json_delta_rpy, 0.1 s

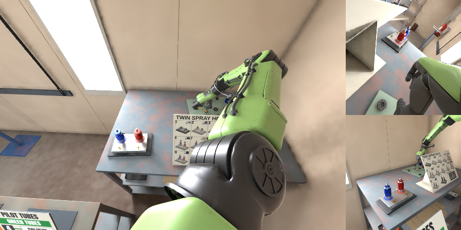R 298 -603 991, 0 -1 -100, 74 68 -1, 28, tips 16 17 106, 16 76 107, 6 44 75, -10 40 66. Base. Head -52 50. Camera 97 -61 1596, 39 -51 -77, -79 -61 0

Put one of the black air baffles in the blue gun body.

{"arm": {"position": {"x": -0.8, "y": 1.8, "z": -14.2}, "rotation": {"roll": -0.7, "pitch": -0.1, "yaw": -0.3}, "grip": 0.28}}
